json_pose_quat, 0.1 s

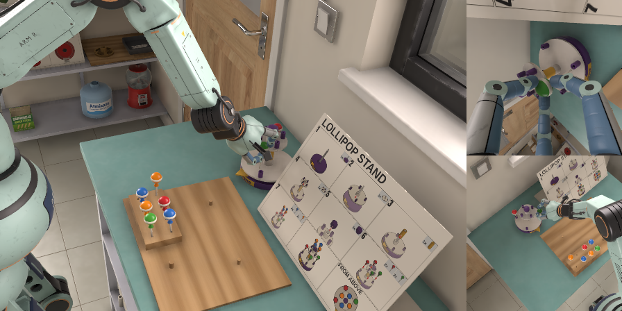R 624 -62 139, 67 28 -69, -74 37 -57, 21, tips 0 -18 146, 15 9 145, -18 10 146. Base. Camera 114 -968 911, 34 71 -61, 92 -38 6
{"arm": {"position": [0.624, -0.062, 0.139], "rotation": [0.382, -0.555, 0.732, -0.099], "gripper": 0.021, "thumb": [0.000, -0.018, 0.146], "index": [0.015, 0.009, 0.145], "middle": [-0.018, 0.010, 0.146]}, "base": [0.000, 0.000, 0.000]}

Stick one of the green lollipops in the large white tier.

{"arm": {"position": [0.625, -0.063, 0.138], "rotation": [0.381, -0.555, 0.732, -0.102], "gripper": 0.006, "thumb": [0.000, -0.009, 0.142], "index": [0.004, 0.004, 0.140], "middle": [-0.005, 0.001, 0.139]}}
